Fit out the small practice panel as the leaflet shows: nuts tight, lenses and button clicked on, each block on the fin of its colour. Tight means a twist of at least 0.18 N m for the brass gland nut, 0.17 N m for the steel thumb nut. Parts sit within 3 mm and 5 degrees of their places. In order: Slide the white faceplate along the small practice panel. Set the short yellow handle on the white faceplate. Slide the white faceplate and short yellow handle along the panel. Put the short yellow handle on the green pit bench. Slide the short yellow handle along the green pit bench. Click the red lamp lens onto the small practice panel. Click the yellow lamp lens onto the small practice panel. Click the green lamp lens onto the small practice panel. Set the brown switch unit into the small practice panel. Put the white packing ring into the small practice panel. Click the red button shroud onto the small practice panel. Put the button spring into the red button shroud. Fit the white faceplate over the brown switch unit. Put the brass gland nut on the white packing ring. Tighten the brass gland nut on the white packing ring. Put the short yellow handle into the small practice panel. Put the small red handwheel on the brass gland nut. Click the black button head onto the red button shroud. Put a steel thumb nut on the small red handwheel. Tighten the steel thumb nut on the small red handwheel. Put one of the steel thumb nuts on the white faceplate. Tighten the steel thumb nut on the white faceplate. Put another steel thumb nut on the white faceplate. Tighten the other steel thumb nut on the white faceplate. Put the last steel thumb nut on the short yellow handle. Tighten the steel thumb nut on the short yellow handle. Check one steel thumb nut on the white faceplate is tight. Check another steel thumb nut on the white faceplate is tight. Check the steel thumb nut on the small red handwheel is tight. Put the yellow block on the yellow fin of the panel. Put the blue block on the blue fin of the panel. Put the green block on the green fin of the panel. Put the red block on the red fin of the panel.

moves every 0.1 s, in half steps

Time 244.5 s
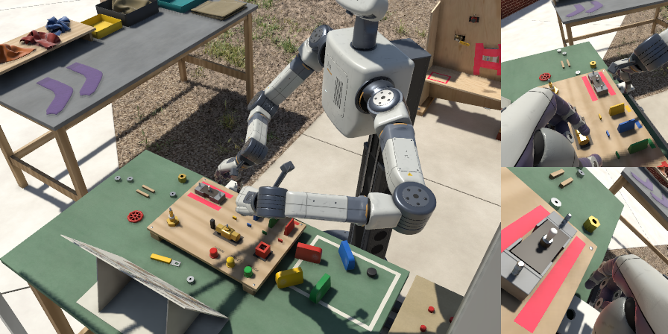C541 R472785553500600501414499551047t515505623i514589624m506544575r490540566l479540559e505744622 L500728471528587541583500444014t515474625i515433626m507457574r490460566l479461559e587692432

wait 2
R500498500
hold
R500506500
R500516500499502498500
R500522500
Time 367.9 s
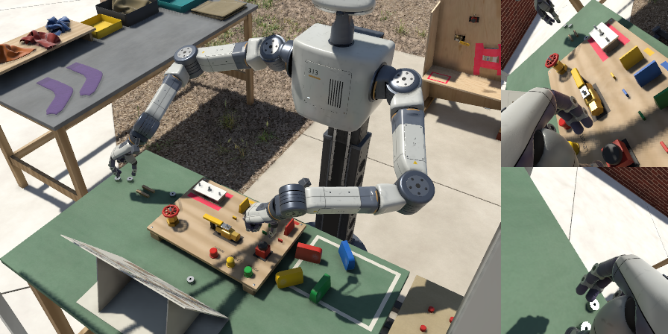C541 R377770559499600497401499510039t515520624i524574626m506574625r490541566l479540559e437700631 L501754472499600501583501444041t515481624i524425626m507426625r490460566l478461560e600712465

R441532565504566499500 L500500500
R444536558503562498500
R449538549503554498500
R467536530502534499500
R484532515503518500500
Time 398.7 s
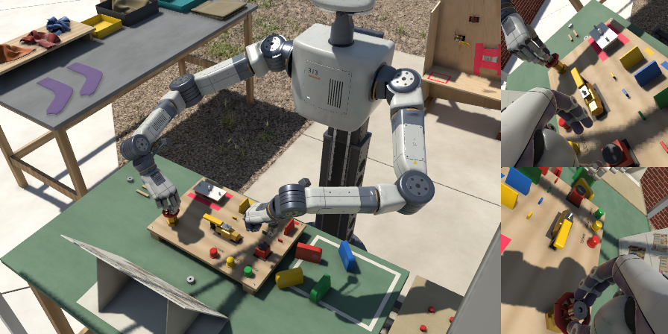C541 R426762507500600500579500439025t515527624i524566625m506567626r490541566l479540559e438708593 L501754472499600500583501444041t515481624i524425626m507426625r490460566l478461560e600712465

R502500499502386499500
R502500499503390500500
R502502499503422500500
R500506500502462503500
hold
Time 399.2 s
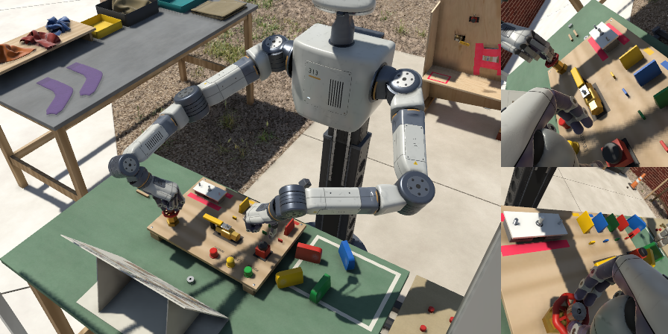C541 R426763506501600499600499508025t515527624i524566625m506567626r490541566l479539560e445704567 L501755472499600501583501444041t515481624i524425626m507426625r490460566l478461560e600712465

hold
hold
hold
hold
hold
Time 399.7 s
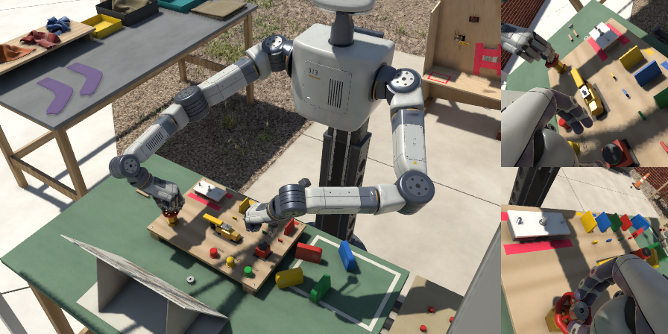C541 R426763507500600500600500509025t515527624i524566625m506567626r490541566l479539560e446704567 L501754472499600501583501444041t515481624i524425626m507426625r490460566l478461560e600712465

R500500500t500504500i500498500m500496499
Rt500505500i500496500m500494499
Rt500505500
Rt500502500i500496500m500496500
R500500500500502500500t500499500i500496500m500501500
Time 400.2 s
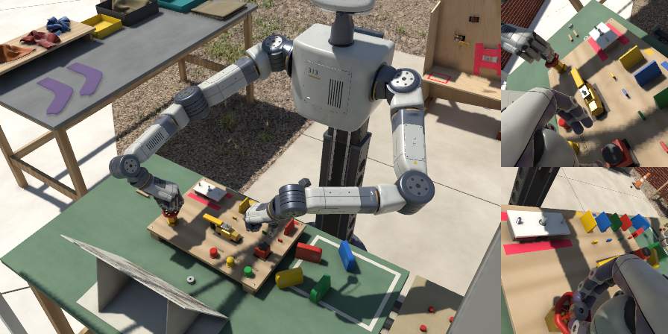C541 R426763507500600500600500509017t515530625i524562625m507562625r490541566l479539560e446704566 L501754472499600501583501444041t515481624i524425626m507426625r490460566l478461560e600712465

R500502500500534500500i500498500
R497502500499576498500t500507498m500497499l500500499e463520591
R497502502499604498500t501514496i499497498m500494498r500500497l500500497
R497500502499612498500t501518495i499494498m499492497
R500500503499614498500t502514496i498492497m499492497r500500497l501501497
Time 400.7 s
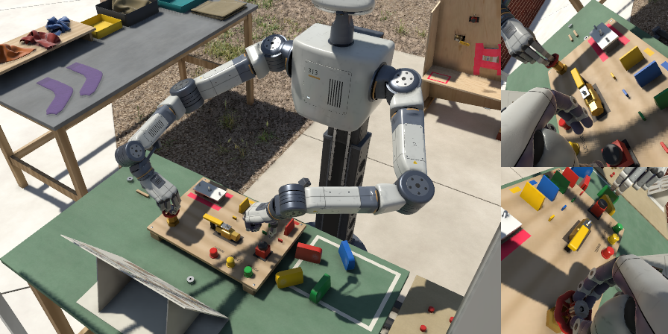C541 R426763507500600501582501442013t514534624i524562625m506562625r490541563l478540557e439708587 L501754472499600501583501444041t515481624i524425626m507426625r490460566l478461560e600712465

R501498502497612500500r500500497l501501498e480502623
R501498502498606501500l501501498
R500498500498598501500r500500497l500500498
R500500500497592500500
R502500499497588500500r500501497l500500498e503506543
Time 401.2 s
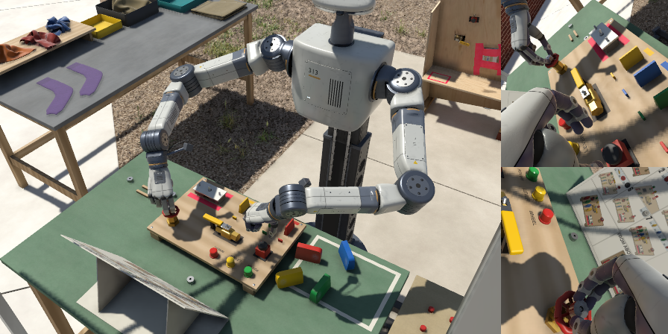C541 R426763507500600500510500400013t515533624i524562625m506561625r490541559l479540554e436707610 L501754472499600501583501444041t515481624i524425626m507426625r490460566l478461560e600712465

R503500500499586498500e512534526
R502500499500590500500r500501498l500501498e517546509
R502500499500594500500
R502500499500600500500r499501498
R502500499500606500500
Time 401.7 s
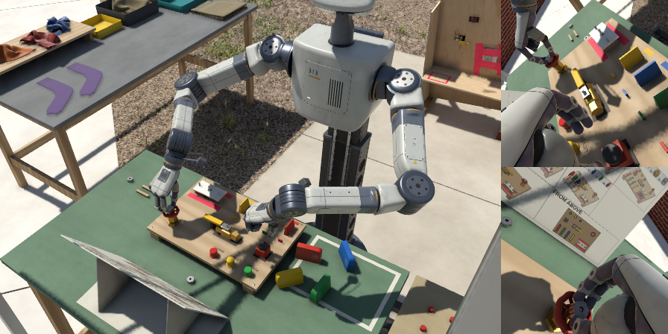C541 R427763507500600499436500423013t515533624i524562625m506561625r490542556l478541552e439715611 L501754472499600501583501444041t515481624i524425626m507426625r490460566l478461560e600712465

R500500497501612502500
R500500497501612502500
R500498497501594502500
R502498499503556500500
hold
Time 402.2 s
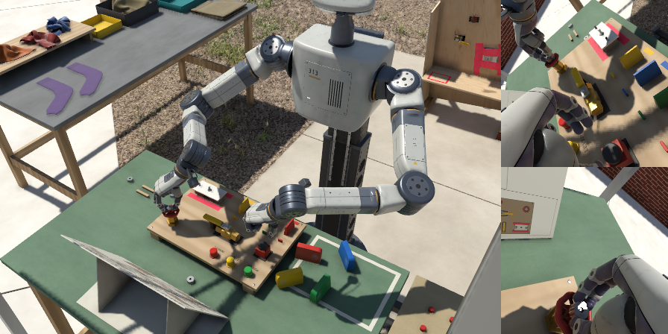C541 R427763507499600500401499484013t514533624i523561625m506561625r490542556l478541551e445725594 L501755472499600501583501444041t515481624i524425626m507426625r490460566l478461560e600712465

R500498500502502499500
hold
Rt503511497i499494498m500495498r500501500
Rt501504499i500498499m500498499
R500496500t500499500i500501500m500501500r500499500
R500494500t500497500i500503500m500503500r500499500
R502492499500496500500t500496500i500504500m500504500
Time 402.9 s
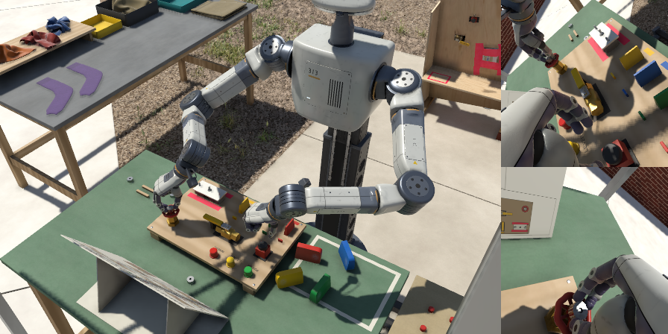C541 R427763507500600500401500484017t514530624i524563625m506562625r490542556l478541551e445724594 L501754472499600501583501444041t515481624i524425626m507426625r490460566l478461560e600712465

R501496502500462500500e484480535
R501500502500420500500i500501500
R498502504500394500500
R498500504500388500500m500501500r500500503l500499501
R497498502499390498500t501499500i500501500r500499504l501498506
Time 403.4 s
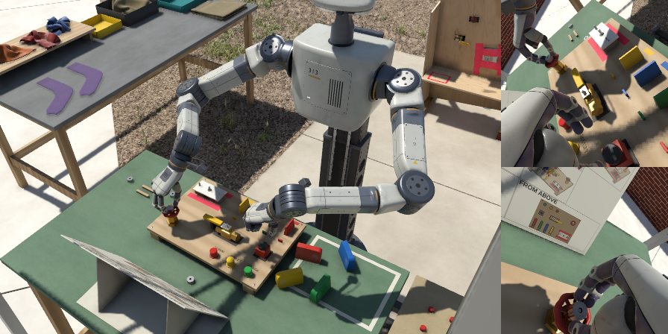C541 R427762507500600501429500429023t514528624i524566625m506565625r490542557l478541552e440718607 L501754472499600501583501444041t515481624i524425626m507426625r490460566l478461560e600712465

R498500501499390498500m501501500r500499507e477444543
R499500498499398498500l500499503e476438521
R497498500497408500500r500499504l500500502e481450502
R496498501499412498500r500500502l500500502
R498500501499412498500r500500502
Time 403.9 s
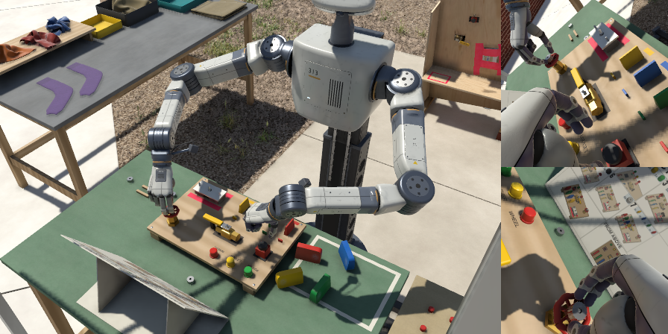C541 R426762507499600501506501400025t515527624i524567625m506566625r490540565l478539558e436707611 L501754472499600501583501444041t515481624i524425626m507426625r490460566l478461560e600712465

R500500500499410498500
R499500498499404498500
R498500497500396500500l501500501
R499500496500390500500
R500500497500388500500
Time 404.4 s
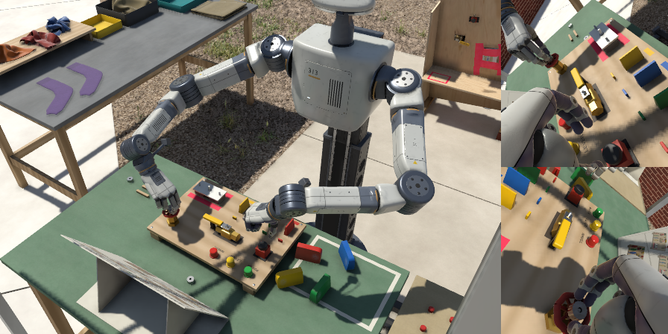C541 R426762507500600500579500438025t515527624i524567625m506566625r490540566l479539560e438709592 L501754472499600500583501444041t515481624i524425626m507426625r490460566l478461560e600712465

R499500498500388500500
R499500498501388502500
R499502498503416500500
R500504500504458502500
R498506504
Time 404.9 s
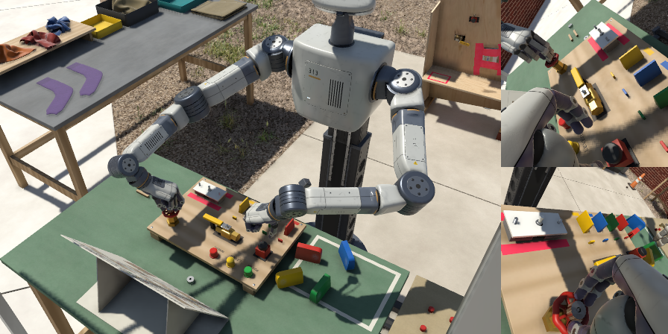C541 R426763506501600499600499508025t515527624i524567625m506566625r490540566l479539560e446704566 L501755472499600501583501444041t515481624i524425626m507426625r490460566l478461560e600712465

R498504504
hold
hold
hold
hold
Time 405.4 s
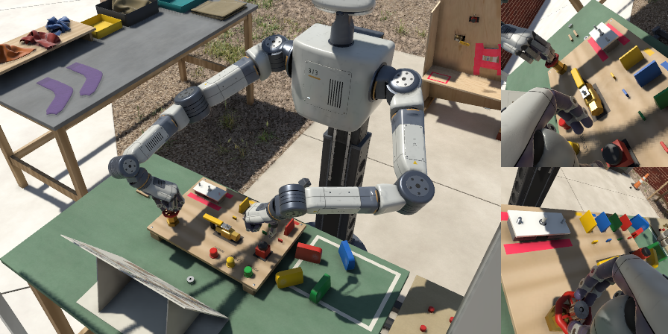C541 R426763506500600500600500508025t515527624i524567625m506566625r490540566l479539560e446704566 L501754472499600501583501444041t515481624i524425626m507426625r490460566l478461560e600712465

Rt500502500i500499500m500498500
Rt500504500i500497500m500495500
Rt500504500
Rt500504500i500497500m500499500
Rt500504500i500497500
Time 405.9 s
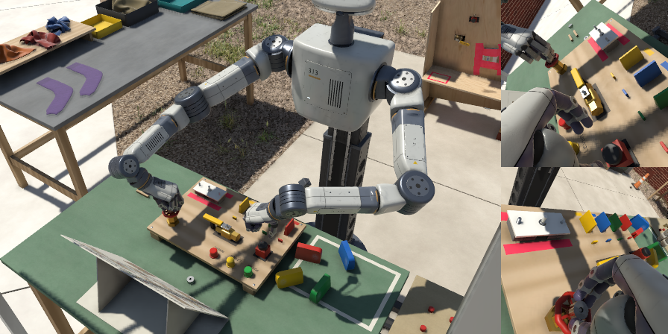C541 R426763506500600500600500509018t515531624i524564625m507564626r490540566l479539560e446704566 L501754472499600501583501444041t515481624i524425626m507426625r490460566l478461560e600712465

Ri500499500
Rt500503499m500496499
Rt501508497i499497499m499493498r500500498l500500498
Rt501512496i499494498m499491497r500500497
R500502500500530500500t501508498i499496499m500494498l501500497e482506539
R501502502500572500500t501509498i499495499r500500497
